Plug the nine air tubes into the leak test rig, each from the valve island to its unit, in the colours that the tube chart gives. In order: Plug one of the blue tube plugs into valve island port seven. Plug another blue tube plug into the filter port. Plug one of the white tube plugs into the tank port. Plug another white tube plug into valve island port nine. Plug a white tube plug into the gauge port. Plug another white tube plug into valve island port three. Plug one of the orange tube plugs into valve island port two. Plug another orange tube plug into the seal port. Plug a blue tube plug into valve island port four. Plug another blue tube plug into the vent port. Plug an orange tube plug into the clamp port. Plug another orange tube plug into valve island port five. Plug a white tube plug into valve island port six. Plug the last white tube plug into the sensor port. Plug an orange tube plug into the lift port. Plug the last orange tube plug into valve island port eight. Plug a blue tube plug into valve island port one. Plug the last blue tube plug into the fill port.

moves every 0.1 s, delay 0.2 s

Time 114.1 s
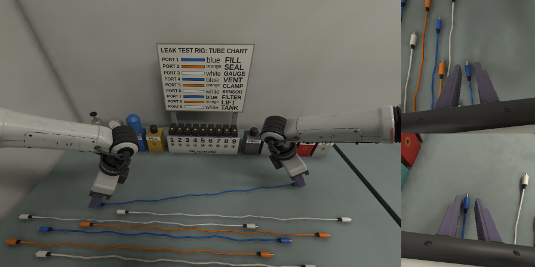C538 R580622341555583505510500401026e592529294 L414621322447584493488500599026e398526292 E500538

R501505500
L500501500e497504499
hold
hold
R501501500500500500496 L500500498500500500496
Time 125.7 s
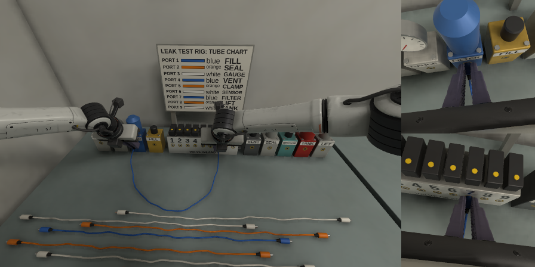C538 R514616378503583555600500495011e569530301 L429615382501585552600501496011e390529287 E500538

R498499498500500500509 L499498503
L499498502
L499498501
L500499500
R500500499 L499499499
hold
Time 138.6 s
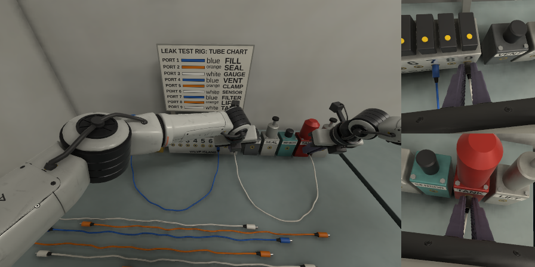C538 R601615374503584554600500495011e619531271 L529615378516584552599484496011e458541300 E500538

R501499504 L500500505
R501499501 L499500503
R501499499 L499500501
R501499497 L500500499
hold
R501499497
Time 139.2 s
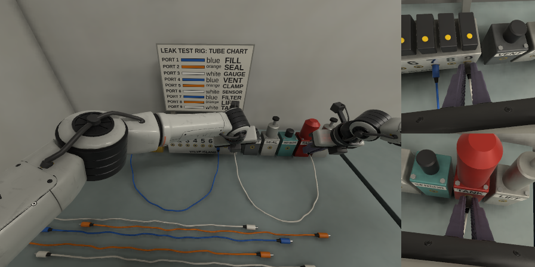C538 R601615374503583555600500495011e620531269 L529615377516583553598483496011e457540299 E500538

L499500499
hold
hold
R501499496499500500515 L500500499500500500514
R501499496499500500509 L500500499500500500509
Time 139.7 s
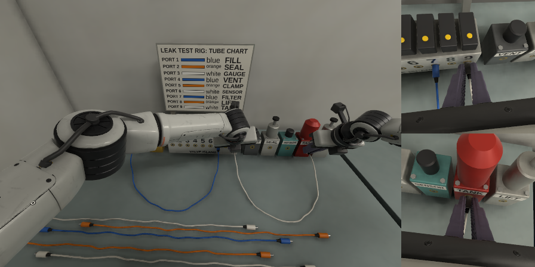C538 R601615374503583555600500495011e620531269 L529615377517583553598483496011e456540299 E500538

hold
hold
R500500499
hold
hold
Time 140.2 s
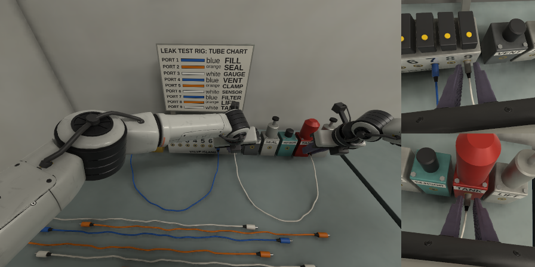C538 R601615373503584555600500495020e620531269 L529615377517583553598483496020e456541300 E500538

hold
R500496498 L499494497
R500491495 L498488494
R500486494 L498484492
R499486493 L498483491
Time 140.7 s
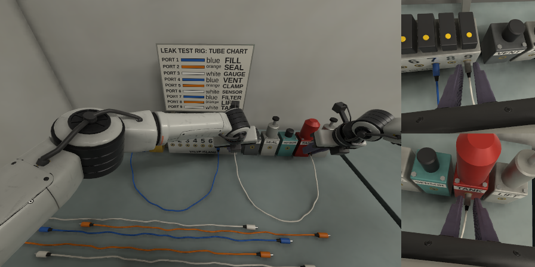C538 R601613372503584555600500495020e621530267 L528612375516583553598483496020e455538300 E500538

R499485491 L496486490
R498486490500501500506 L495489489499499501506
R499489489500502500500 L492492488499496501500
R500493489500504500500 L489495488499493501500
R500495489500507500500 L484497488499492501500
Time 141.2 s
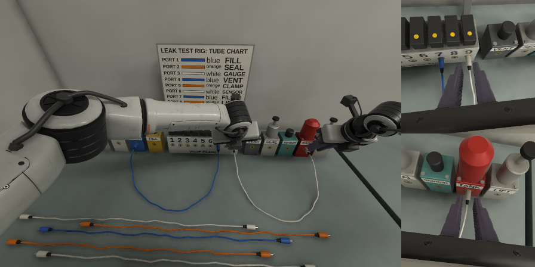C538 R601606367504584555600500494020e624528262 L526605370515583553599484499020e450532301 E500538

R498496488500509500500 L480498487499491501500
R495497487500510500500 L475497487499491501500
R491497486500510500500e499494500 L472496486499490501500
R487497485500511500500 L466497486499489501500
R484497485499511500500 L461498486499489501500
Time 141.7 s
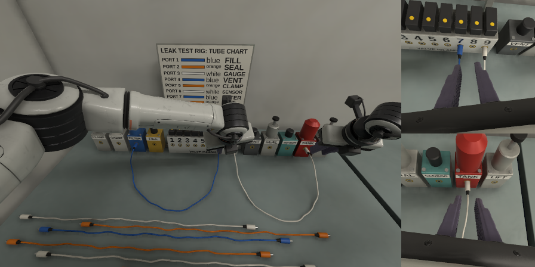C538 R599603360512583554598500478026e625527260 L514603362504584554598485515026e442527301 E500538

R482497486499511500500 L458499486498489501500
R481497487500512500500 L456499487498488502500
R479498486500512500500 L454499488498488502500e475489496
R478498485500512500500 L452499489499488502500
R477499485500512500500 L449499489499488501500
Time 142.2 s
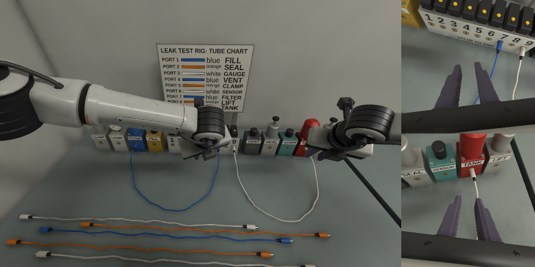C538 R589601352524583550590500457026e622524265 L491602355491585552592487536026e428521300 E500538

R477499486499511500500 L447499488498489501500
R476499486499511500500 L447498488498489501500
R476498486500512500500 L448497487498488502500
R477499486500512500500e479492521 L450497486499488502500
R478500486500512500500 L452497486499488502500
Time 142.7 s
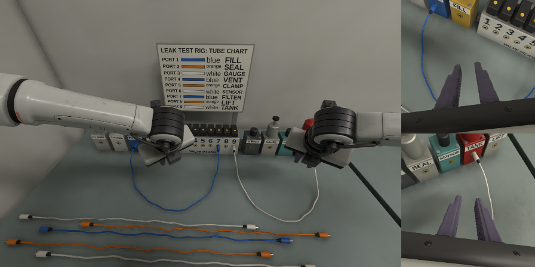C538 R576600344535583543578500438026e613521276 L462601348479586547583490555026e409518295 E500538

R479500485500512500500 L454499487499489502500
R480501485499511501500 L456502488498489501500
R481502484499511501500 L456502487498488501500e476498485
R481501482500512500500 L454501485499488502500
R478501480500512500500 L451501483499489502500
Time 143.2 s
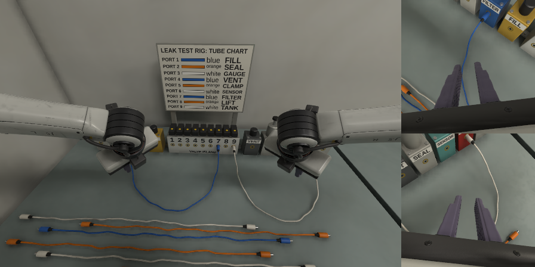C538 R565601335543584534563500422026e602519285 L437601341468586539569492572026e394517287 E500538

R476502479500512500500 L448502482499489501500
R476503479500512500500 L447501481499488501500
R476504479499511500500 L446501480498488502500
R476505479499511500500 L447501481498489502500
R476505480500512500500e472502512 L449502482499488502500e475514468
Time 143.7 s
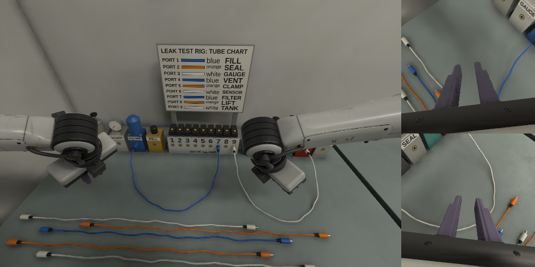C538 R552602324549583524544500410026e588521294 L409602330459586530552495585026e377520272 E500538

R477504481500512500500e470494509 L451504482499488501500
R478503482500512500500e471492507 L452505483499489502500
R479504483500512500500 L455504484499489502500
R481505484500511500500 L459504484499488502500
R484506486499511501500e480500504 L465506487499489501500e492513483
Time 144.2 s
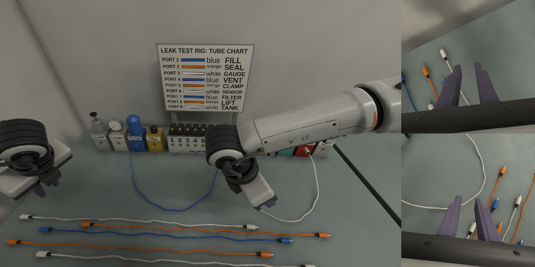C538 R540604314554583513522500403026e573520299 L382603321452586519533498594026e365526255 E500538

R486507489499511501500e481495502 L471508490499490501500
R489507492500510500500 L477508491499490502500
R492508493500509500500 L482507493499490502500
R496508494500508501500 L487506494499491501500
R498507495500507501500 L492507495500493501500
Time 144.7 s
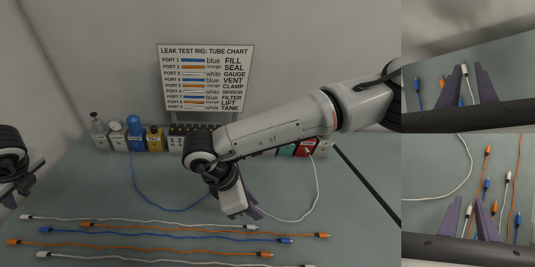C538 R533608308555583501503500400026e564521301 L367607315448585507514500599026e363531250 E500538

R499509498500505500500 L495508497500495501500
R499512500 L497509499500496500500
R500514500 L499513500
R500515499 L500517500500499500500
R500515499 L501517500
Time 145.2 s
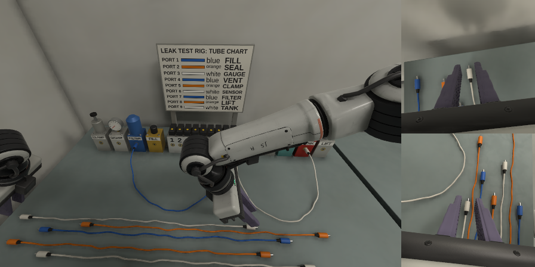C538 R532614306555583497495500400026e562525301 L364612313447585502504501600026e363532251 E500538

R500512501 L501514500
R500507501 L500509499
L500503500
hold
hold
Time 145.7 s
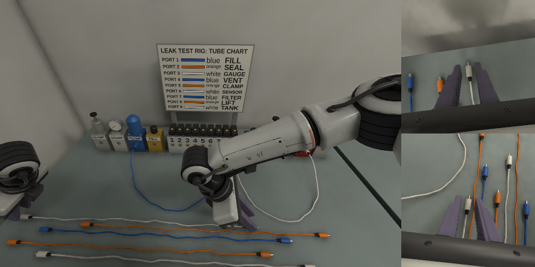C538 R532619306555583497496500400026e561528302 L364619313447584501504501600026e364533254 E500538

R500501500500501500496 L500501500
R500502500 L501502499
R500504499 L501504500e500505501
R500506500500501500500 L501504500
R500507500 L501505500
R499507500500501501500 L501505500
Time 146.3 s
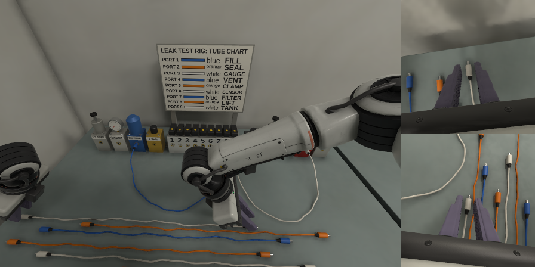C538 R532620306555583497495500400022e561529302 L365620313447584501504501600026e364535254 E500538

R500507500 L501505500500501500500
R501507501 L500505500
R500505503 L500505500
R500503504 L500505501
R500502504 L501505500
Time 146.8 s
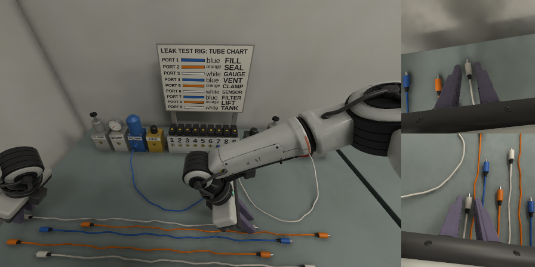C538 R532624306554584496493500400022e561531302 L365622313447584502505501600026e364535254 E500538

R500502503 L501505500
R500502502 L500504500
R500503500 L500503500
hold
hold
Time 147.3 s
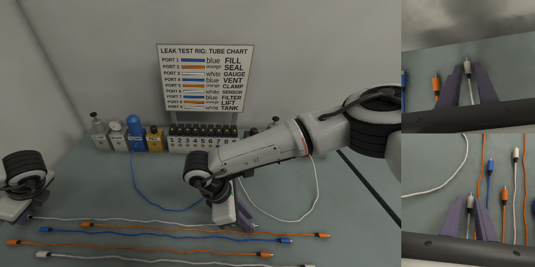C538 R532625308554584496493500400022e561532302 L365625313447584502505501600026e365536255 E500538

hold
R500500500500500500478 L500500500500500500474
L499500500
R501500501
hold
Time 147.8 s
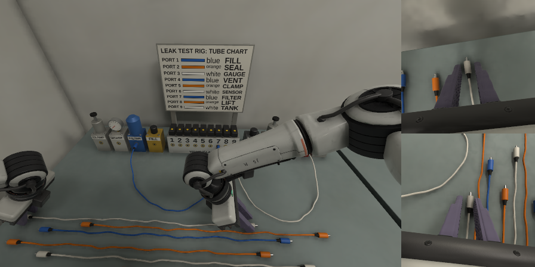C538 R532626308554584496493500400022e561532302 L365625313447584502505501600025e365536255 E500538

hold
hold
hold
hold
R500492500 L500491500
R500484501500499499500 L500483500
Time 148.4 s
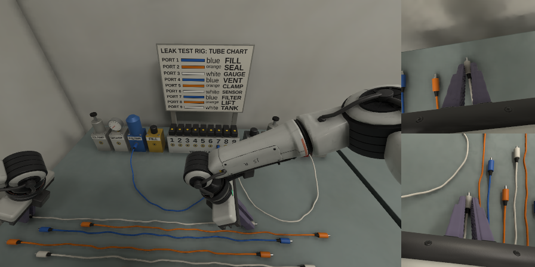C538 R532626308554584496493500400012e561532302 L365625313447585502505501600011e365536255 E500538

R499478501500498499500 L501478501
R498476503500496499500 L502477504500501500500
R495478506500493500500 L504479508500505500500
R492480510500490500500 L506481512500510501500
R490480518500487500500 L509482520500513501500
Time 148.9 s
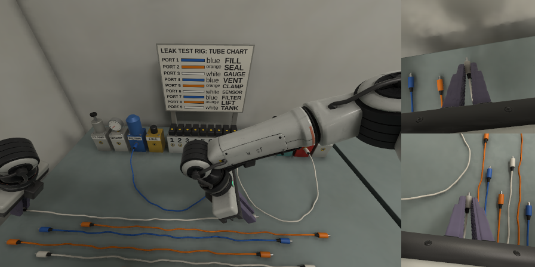C538 R531615310555584500500500400012e561526302 L366614315447585504508501600011e363534253 E500538

R488480526500485500500 L512482528500515500500
R484481534500483500500e487487497 L515482536500517500500
R480483540500482500500 L517482541500518500500e508491516
R479485543501482500500 L518484542500518500500
R480487543501482500500 L519487543500518500500
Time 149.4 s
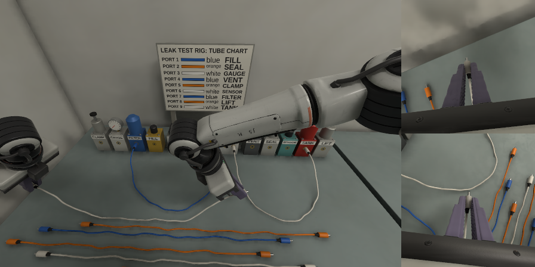C538 R523604325553584515529499404012e556519300 L373604331450584519537501593011e366530258 E500538

R481490543501482500500 L520491540501518500500
R481493543501481500500 L520493538501518500500
R481496536501481500500 L518496532501519500500
R480499529501482501500 L517499526500519500500
R477501522500482501500 L519500520501518500500
